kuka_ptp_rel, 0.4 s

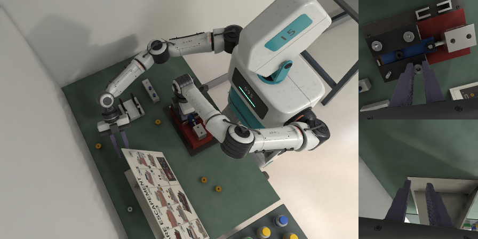R joints 81 29 -89 47 127 -65 107, 649 -132 885, 13 65 -75, -98 19 0, 30. L joints 112 -12 -102 84 -66 77 81, 347 -135 952, 0 0 -100, 16 99 0, 18. Torso joints 337. Base. Camera 633 356 2118, -20 -37 -91, -87 50 -1

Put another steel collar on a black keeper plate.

L: PTP_REL {A1 -0.72, A2 -0.17, A3 -0.75, A4 0.26, A5 -0.64, A6 -0.85, A7 0.26}
L: GRIP(0.4)
